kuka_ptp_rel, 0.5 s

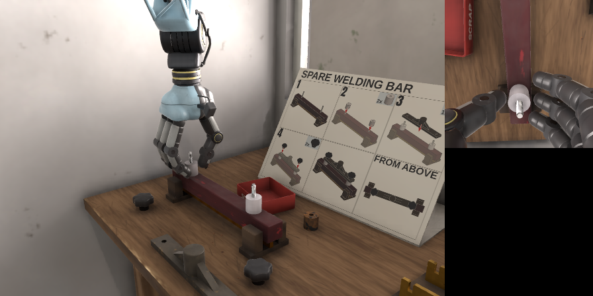R joints 41 61 23 71 -26 52 -128, 789 -396 95, 0 0 -100, -42 91 0, 37, tips 0 -29 176, 30 26 177, 0 31 178, -30 26 177. Torso joints 580. Camera -69 -401 426, 94 -7 -33, -9 -100 -3

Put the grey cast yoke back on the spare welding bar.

PTP_REL {A1 2.45, A2 -6.40, A3 1.12, A4 5.94, A5 0.85, A6 0.45, A7 -0.83}
GRIP(45.9)
SET_thumb({thumb_x 0.0, thumb_y -1.4, thumb_z 0.0})
SET_index({index_x 0.0, index_y 1.8, index_z 0.1})
SET_ring({ring_x 0.0, ring_y 3.0, ring_z 0.0})
